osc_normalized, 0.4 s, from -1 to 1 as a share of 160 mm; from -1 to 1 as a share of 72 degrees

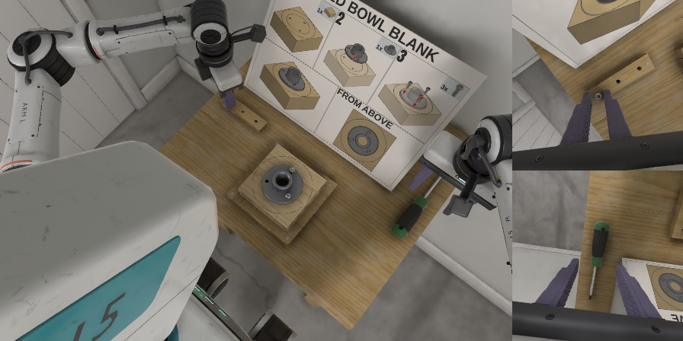R 546 -188 907, 0 0 -100, 0 100 0, 64. L 482 286 832, 0 0 -100, -42 -91 0, 22. Base. Camera 196 -101 1641, 23 25 -94, 65 -76 -5

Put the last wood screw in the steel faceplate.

[0.000, 0.000, 0.000, 0.000, 0.000, 0.000, 0.01, 0.001, -0.001, 0.026, 0.000, 0.000, 0.000, 1.00, 0.000, 0.000, 0.000]
